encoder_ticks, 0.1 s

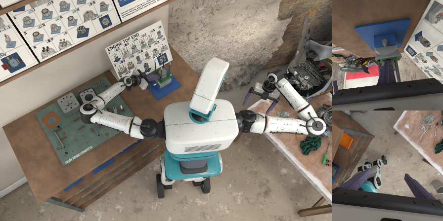R joints 73 108 -56 135 -63 105 -119, 196 -388 179, -18 10 -98, -50 -87 0, 128. L joints 95 72 -113 113 -46 21 123, 504 162 127, 43 -75 -50, 87 50 0, 0. Torso joints 401. Base. Camera -411 228 1465, 44 -6 -89, -10 -99 2
2881,3282,1411,3579,1331,3242,694,128,3134,2863,760,3330,1524,2290,3450,0,401,0,0,2048

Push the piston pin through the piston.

2881,3282,1411,3579,1331,3241,694,128,3129,2864,765,3329,1530,2291,3442,0,401,0,0,2048
